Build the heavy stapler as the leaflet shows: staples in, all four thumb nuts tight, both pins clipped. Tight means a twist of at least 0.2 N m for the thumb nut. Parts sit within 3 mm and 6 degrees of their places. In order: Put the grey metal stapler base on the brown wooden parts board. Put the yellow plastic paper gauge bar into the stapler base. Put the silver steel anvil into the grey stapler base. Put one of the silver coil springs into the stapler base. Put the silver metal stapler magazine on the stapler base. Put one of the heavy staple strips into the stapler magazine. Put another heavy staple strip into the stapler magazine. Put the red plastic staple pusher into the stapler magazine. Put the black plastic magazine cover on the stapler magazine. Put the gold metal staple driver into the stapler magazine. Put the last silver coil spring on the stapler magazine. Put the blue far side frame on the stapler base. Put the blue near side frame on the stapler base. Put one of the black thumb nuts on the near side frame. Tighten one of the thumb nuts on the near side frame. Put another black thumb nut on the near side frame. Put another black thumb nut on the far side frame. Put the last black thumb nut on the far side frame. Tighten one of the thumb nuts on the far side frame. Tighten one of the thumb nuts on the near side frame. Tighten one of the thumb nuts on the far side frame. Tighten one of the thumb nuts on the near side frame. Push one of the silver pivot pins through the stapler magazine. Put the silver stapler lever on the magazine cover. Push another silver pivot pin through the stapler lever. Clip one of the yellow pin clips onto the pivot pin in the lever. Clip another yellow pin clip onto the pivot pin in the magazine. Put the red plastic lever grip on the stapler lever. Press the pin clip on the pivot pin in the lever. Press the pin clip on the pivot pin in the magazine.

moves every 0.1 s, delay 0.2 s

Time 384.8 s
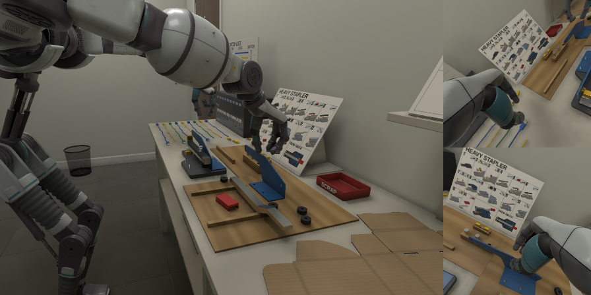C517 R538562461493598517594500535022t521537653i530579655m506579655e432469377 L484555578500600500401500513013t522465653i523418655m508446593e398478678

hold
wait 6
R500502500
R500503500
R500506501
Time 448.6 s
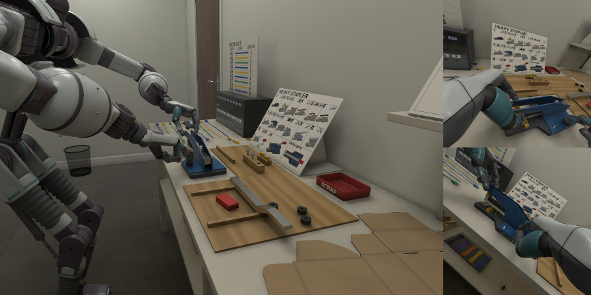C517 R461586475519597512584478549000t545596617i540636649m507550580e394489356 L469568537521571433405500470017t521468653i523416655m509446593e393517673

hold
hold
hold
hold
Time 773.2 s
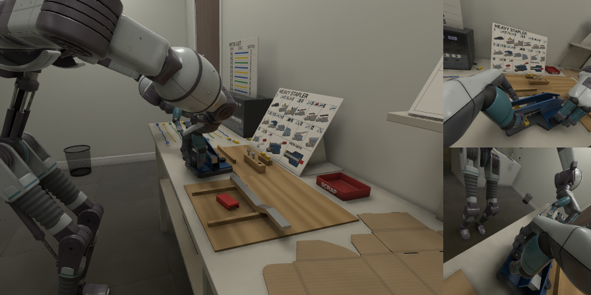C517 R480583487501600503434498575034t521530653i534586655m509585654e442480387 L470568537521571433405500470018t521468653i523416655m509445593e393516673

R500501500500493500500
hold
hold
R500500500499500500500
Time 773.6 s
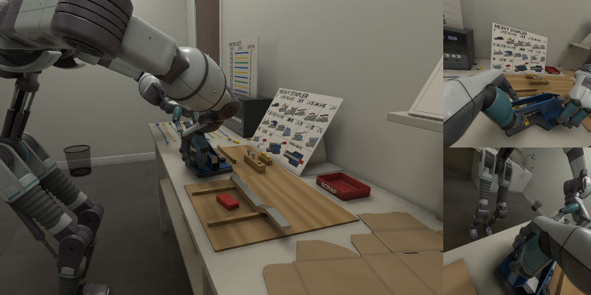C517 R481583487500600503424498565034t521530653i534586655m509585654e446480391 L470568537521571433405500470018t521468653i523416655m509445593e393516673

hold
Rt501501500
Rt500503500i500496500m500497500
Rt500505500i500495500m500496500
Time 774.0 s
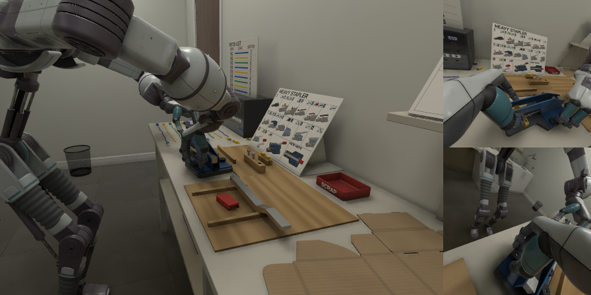C517 R481583487500600502424499565034t521530653i534586655m509585654e446480391 L470568537521571433405500470018t521468653i523416655m509445593e393516673

Ri500495500m500496500
Rt500504500i500494500m500496500
Rt500504500i500495500m500496500
Rt500504500i500494500m500496500
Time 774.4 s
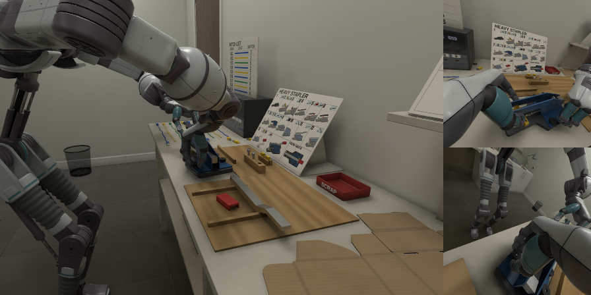C517 R481583487500600502424499565025t521535653i534581655m509581654e446480391 L470568537521571433405500470018t521468653i523416655m509445593e393516673

Rt500504500i500494500m500496500
Rt500499500i500497500m500495500
Rt501507498i499495498m500497499
Rt502521493i498490496m499491496
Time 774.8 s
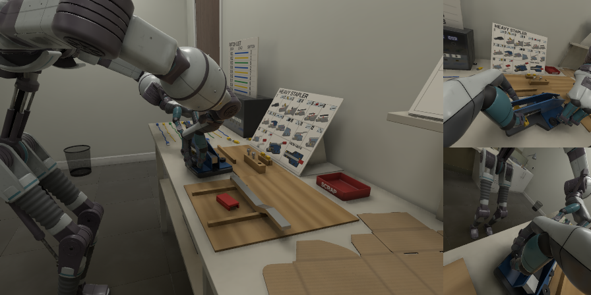C517 R480583487500600502424499565017t521538653i534575655m509577654e446480391 L470568537521571433405500470018t521468653i523416655m509445593e393516673

Rt504534487i497484494m499486493
Rt504536485i497483493m499484492
Rt504534486i497482493
hold
R500499501500503500500
R500499500500507500500i496484494
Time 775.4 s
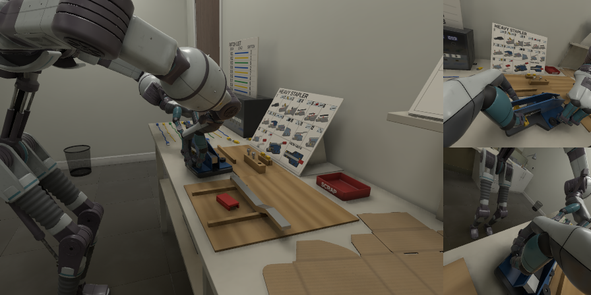C517 R481584487500600502424499565012t522541652i535573654m510575654e446480391 L470568537521571433405500470018t521468653i523416655m509445593e393516673

R500499500500509500500
R500499500500510500500t502528489i496487495m498486494
R500500501500510500500t503527490i497488495m498486494
R499500501501510500500t504531488i497486494m498485493e494497492
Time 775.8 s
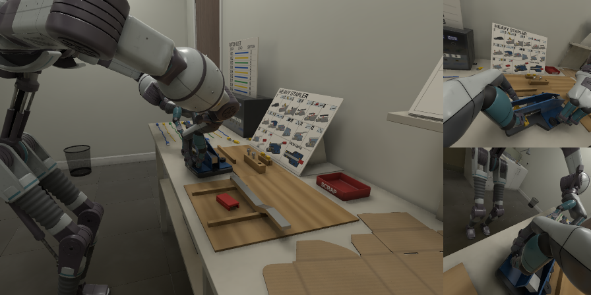C517 R480584487500600502430499572012t521541652i534572654m510576654e444480390 L470568537521571433405500470018t521468653i523416655m509445593e393516673

R500499501501510500500t506534486i497484494m499483492
R500499501500510500500
R500500501500509500500t505533486i497484494
R499499501500509500500
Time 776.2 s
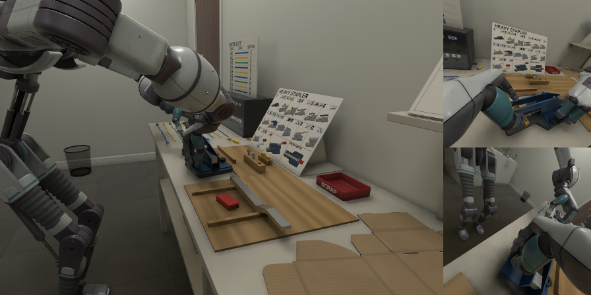C517 R480584487500600502441498581009t520543652i534571654m508574653e442479387 L470569537521571433405500470018t521468653i523416655m509445593e393517673

R500499501500510500500
R500499501500510500500
R500499501501510499500
R500499501501509499500e494496494
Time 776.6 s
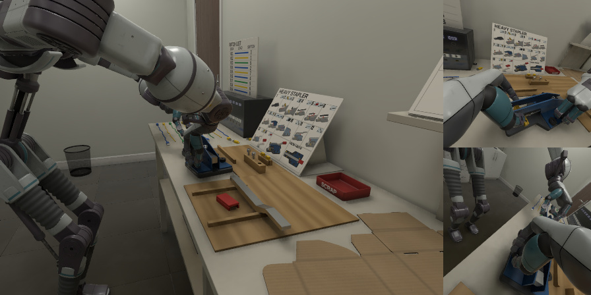C517 R480584487500600502452499588008t519543652i535569653m509574653e439479384 L470568537521571433405500470018t521468653i523416655m509445593e393517673

R500499501500509500500t509533486i496487495m499484493
R500499502500509500500
R500499502500506500500
hold
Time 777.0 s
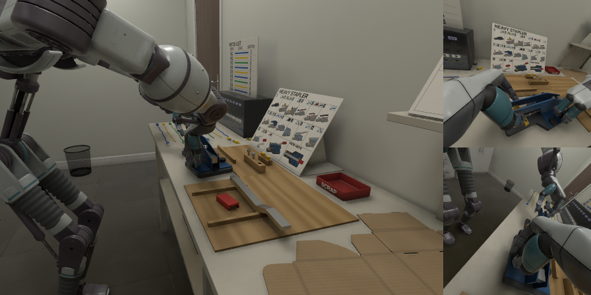C517 R480584487501600502464499593008t517543652i534568653m509574654e437478382 L470568537521571433405500470018t521468653i523416655m509445593e393517673

R501499501500501500500
Rt512534486
hold
hold
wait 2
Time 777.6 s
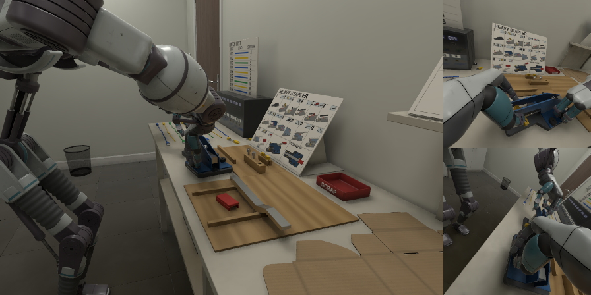C517 R480584487501600502467498595008t516543652i534568653m509575654e436478381 L470568537521571433405500470018t521468653i523416655m509445593e393517673

hold
Rt513534486i497487494
Rt508519494i498493497m499490496
Rt501502500i500499500m500499500
Rt500499500i500501500m500501500
hold
Rt501500499i500501499m500501499
Ri499501500
Rt500497499i500505500m500504500
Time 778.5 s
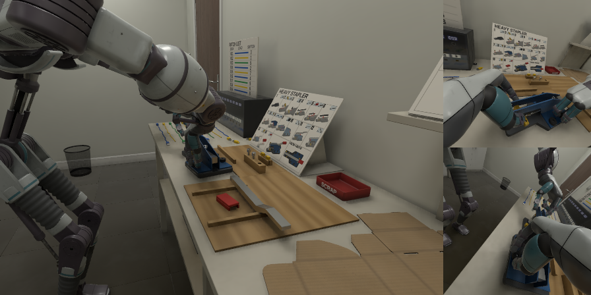C517 R480583487501600502468498595012t516540652i534570654m509576654e436478381 L470568537521571433405500470018t521468653i523416655m509445593e393517673

Rt503493501i500513501m500508501
Rt505489501i500517501m500510501
Rt504493501i499516500m500506500
Ri499505500m500502500
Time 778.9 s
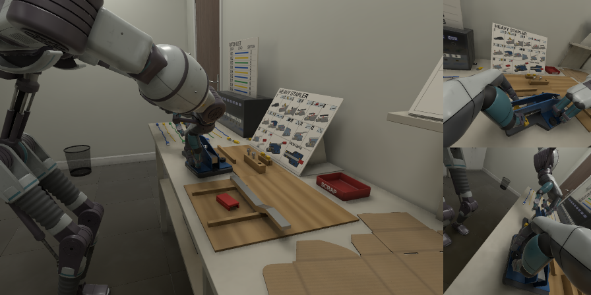C517 R480583487501600502468498595024t517536652i534578654m509582654e436478381 L470568537521571433405500470018t521468653i523416655m509445593e393517673

Rt501500500i500499500
hold
hold
Ri500499500
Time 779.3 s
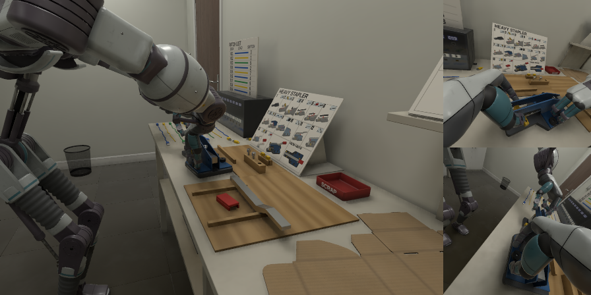C517 R480583487501600502468498595035t521530653i534587654m509586654e436478381 L470568537521571433405500470018t521468653i523416655m509445593e393517673

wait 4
R500498500
R500496500
R500492500
R500489500500499500500
R499488499500496500500
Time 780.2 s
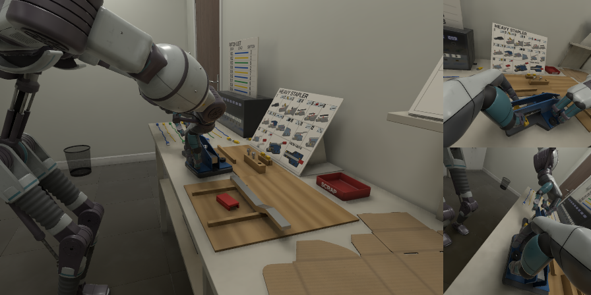C517 R480583487501600502468498595034t521531653i534585654m509586654e436477380 L470568537521571433405500470018t521468653i523416655m509445593e393517673

R497490499500492500500
R496493499500488500500e504497505
R496496499500485500500
R496497500500485499500
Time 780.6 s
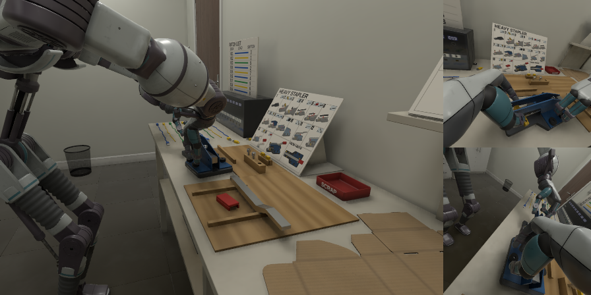C517 R479578487501600502463499593034t521531653i534585654m509586654e435476380 L470568537521571433405500470018t521468653i523416655m509445593e393517673

R495500499500487500500
R497497500500490500500
R498498500500494500500
R499499501500497500500
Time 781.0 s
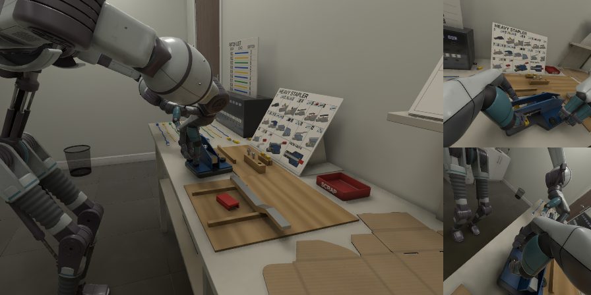C517 R478577486502600503445499583034t521531653i534585654m509586654e437476382 L470569537521571433405500470018t521468653i523416655m509445593e393516673

hold
R500500500
hold
hold
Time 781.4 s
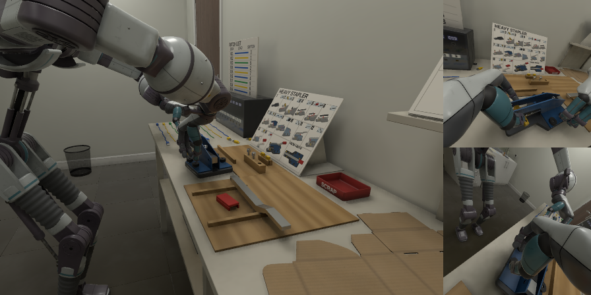C517 R477576486502600503440498580034t521531653i534585654m509586654e438477383 L470568537521571433405500470018t521468653i523416655m509445593e393516673

Rt500499501i500502501
Rt500490502i499513503m500507501
Rt500474503i498529503m499522503
Rt501467501i496534500m498535502
Rt501467497i497530496m497537499
Rt500478496i498518496
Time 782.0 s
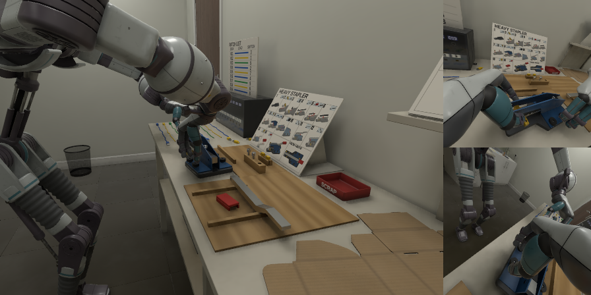C517 R477576486501600503440498580055t521521655i533599658m509593656e438477383 L470568537521571433405500470018t521468653i523416655m509445593e393516673

hold
hold
Rt500499500
Rt500506502i500497501m500497500
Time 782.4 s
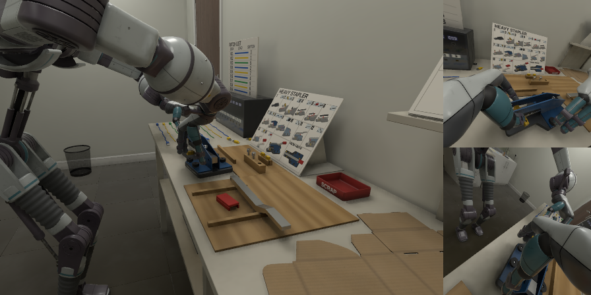C517 R477576486501600503440498580119t521487652i530629654m506629655e438477383 L470568537521571433405500470018t521468653i523416655m509445593e393516673

Rt500510502i500493501m500493500
R501500500t500513501i500490500m500490499
R501500500500499500500t500511500i500491500m500489500
R501500500t500509499i500496498m500489500
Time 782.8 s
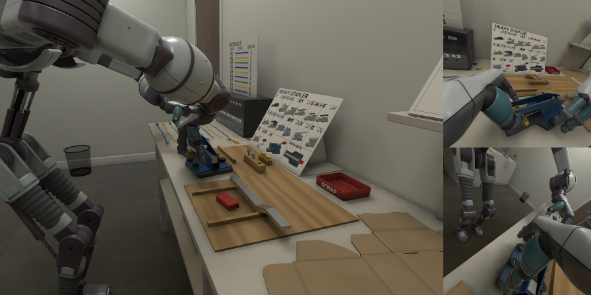C517 R477576486501600503440498580114t521491653i530625655m506627655e438477383 L470568537521571433405500470018t521468653i523416655m509445593e393516673

R501500500500498500500t500509500i500496499m500489501
R500500500500498500500t500510500i500493500m500489500
R500500500500498500500t500511500i500491500m500489500e503496503
R500500500500498500500t500511500i500489500m500489500
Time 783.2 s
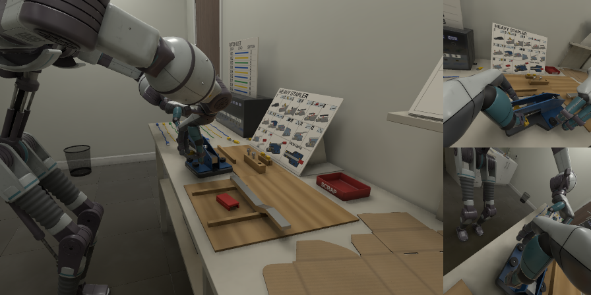C517 R478576486501600503439498579089t521504653i530615655m506613655e439477383 L470568537521571433405500470018t521468653i523416655m509445593e393516673

R501500500500497500500t500510500i500490500m500489500
R501501500500497500500t500509500i500489500m500489500
R501501500499497500500t500508500i500489500m500489500
R501501499499496500500t500508500i500489500m499494500
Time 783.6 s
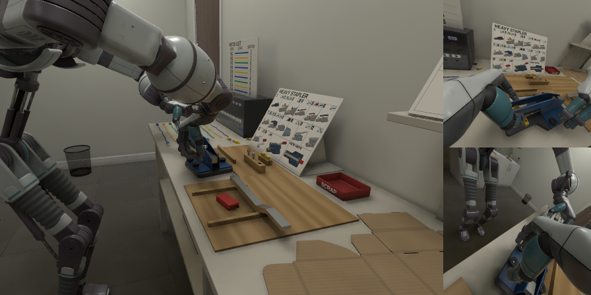C517 R478576486501600503436498577063t521517653i530603655m506600655e440476384 L470568537521571433405500470018t521468653i523416655m509445593e393516673

R501501500500496500500t500508500i500494500m499494500
R501501500500496500500t500502500i500494500
R501501500500495500500t500503500i500496500
R502501499500494500500t501504499i500494499m500497499
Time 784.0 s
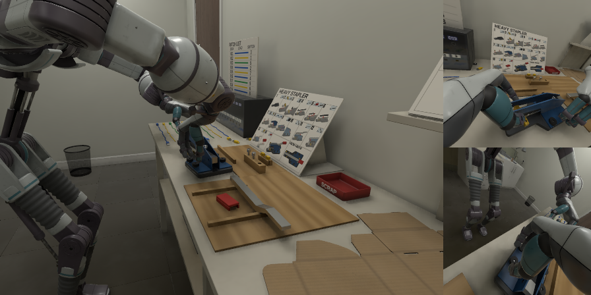C517 R478577486501600503432499574043t521527653i530590655m506590655e441476386 L470568537521571433405500470018t521468653i523416655m509445593e393516673

R502501500500495500500t500501500i500498500m500499500
R501500500500496500500t500501500
Ri500501500
hold
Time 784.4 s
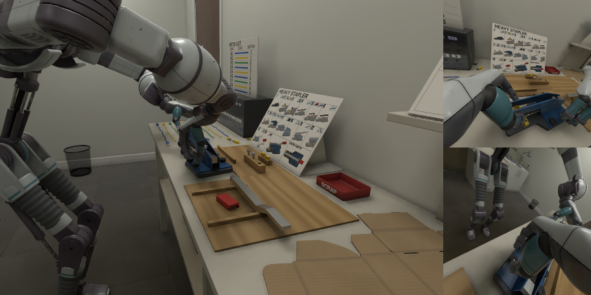C517 R479577486501600503427498569034t522531653i530585654m505586654e442477387 L470568537521571433405500470018t521468653i523416655m509445593e393516673

hold
R501501500
R502502501
R502504501
R502505502
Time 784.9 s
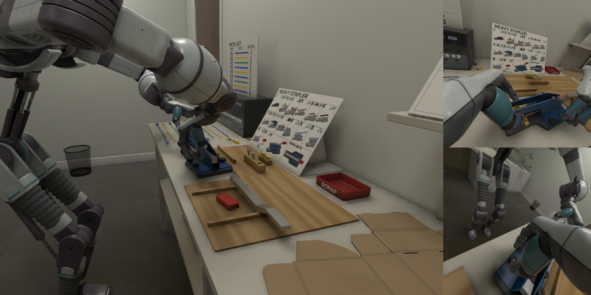C517 R479577486501600503426499567036t521530653i530586654m505586655e443477388 L470568537521571433405500470018t521468653i523416655m509445593e393516673

R502507502
R502508502
R501508500
R500507499e502500502
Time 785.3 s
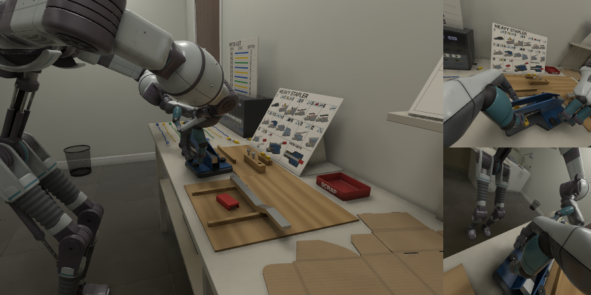C517 R480579487501600503426499567036t521530653i530586654m505586655e444478389 L470568537521571433405500470018t521468653i523416655m509445593e393516673

R500505499
hold
hold
hold
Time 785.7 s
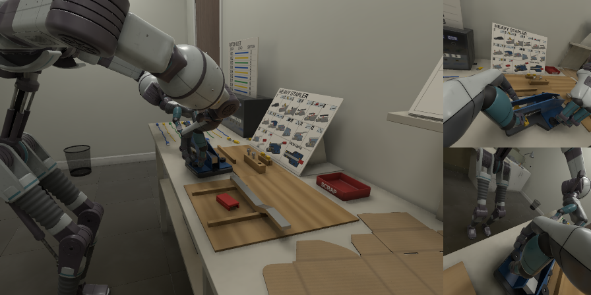C517 R480582487501600503426499567036t521530653i530586654m505586655e445479390 L470569537521571433405500470018t521468653i523416655m509445593e393516673

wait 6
R500501499
R500502499
R499503499
R499503498
R500503498
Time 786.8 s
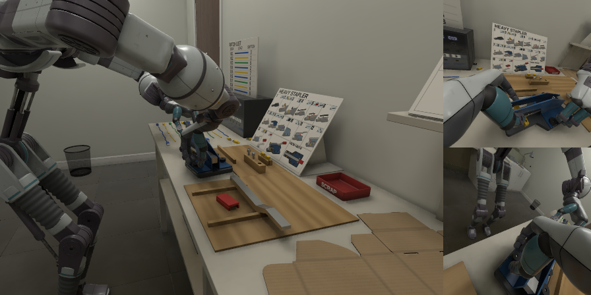C517 R480582486501600503426499567036t521530653i530586654m505586655e444479390 L470568537521571433405500470018t521468653i523416655m509445593e393516673

hold
R500501500
R500501500m501500500
hold
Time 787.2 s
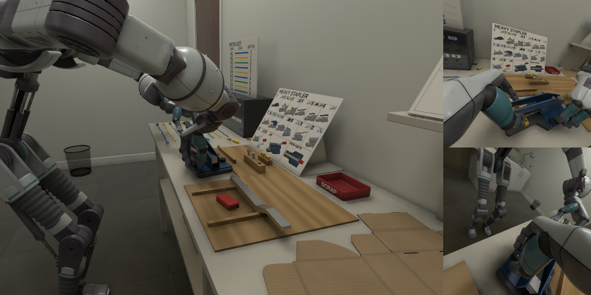C517 R480583486501600503426498567036t521530653i530586654m506586655e444480389 L470568537521571433405500470018t521468653i523416655m509445593e393516673

hold
Rt500504500i500497500m500496500
Rt500505500i500496500m499494500
Rt500505500i500496500
Rt500505500i500496500m500494500
Rt500505500i500496500m500494500
Rt500505500i500496500m500494500
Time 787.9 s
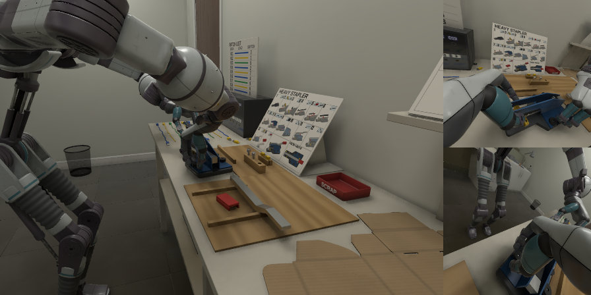C517 R480583486501600503426499567027t521534653i530582654m505581655e444479389 L470568537521571433405500470018t521468653i523416655m509445593e393516673

Rt500505500i500496500m500494499
Rt500505500i500496500m500493499
Rt500505499i500495500m500493499
Rt500506500i500495500m501499500
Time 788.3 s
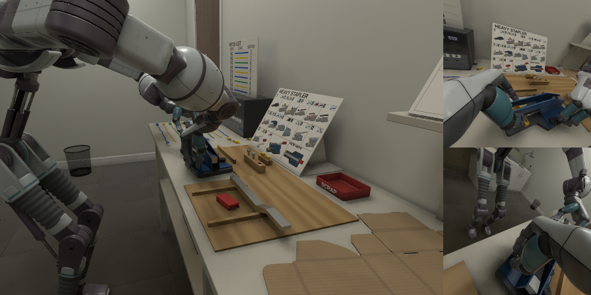C517 R480583486501600503426499567017t522539654i530577654m505575655e444479390 L470568537521571433405500470018t521468653i523416655m509445593e393516673

Rt500501500i500499500m501498500
Rt501514496i500492497m501494497
Rt502527490i499483494m501488495
Rt503536485i499477491m501484493
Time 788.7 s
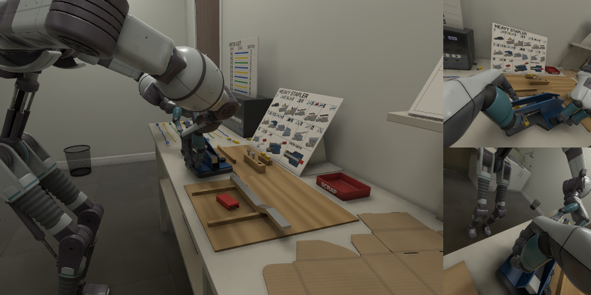C517 R480583486501600503426499567013t522541654i530574655m506574656e444479389 L470568537521571433405500470018t521468653i523416655m509445593e393516673

Rt502530488i499483493m501485494
Rt503533485i499485493m501482492
Ri499485493m501481492
Ri499489495m501481492
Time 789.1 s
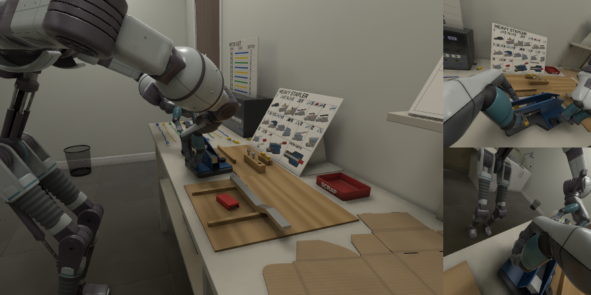C517 R479583485501600503426498567001t525549652i530564652m505577657e444479389 L470568537521571433405500470018t521468653i523415655m509445593e393516673

Ri499487494
Rt499526487i499484493m502483492
Ri500482492
hold
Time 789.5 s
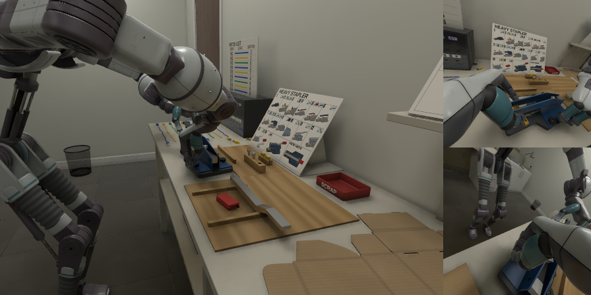C517 R478584485501600503426498567000t529555650i528567653m504572656e444480389 L469568537521571433405500470018t521468653i523415655m509445593e393516673

R504500502500505499500
R504501503500510499500
R504500503501513499500m501484493
R504500503501512499500
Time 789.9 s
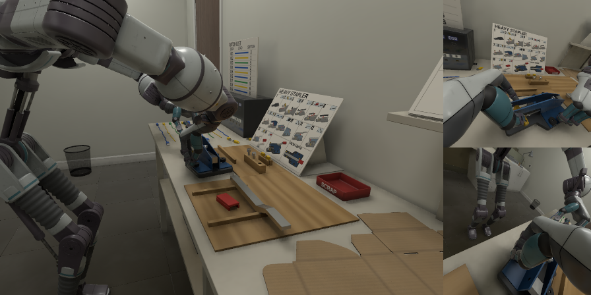C517 R478584486500600502428499570000t531558649i528568653m505572655e444480389 L469568537521571433405500470018t521468653i523416655m509445593e393516673

R505500502501509499500i501479491
hold
hold
hold
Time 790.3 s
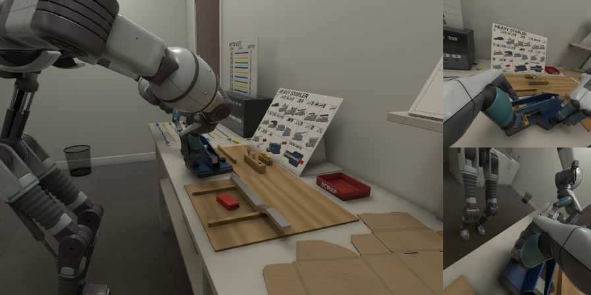C517 R478584487501600503438498578000t531561648i531569654m505570655e441480386 L469568537521571433405500470018t521468653i523415655m509445593e393516673

hold
Rm501486493
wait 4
Rt496517492i496480491m502488494
Rt492501499i497491495m502497497
Rt489479505i498508500m501510500
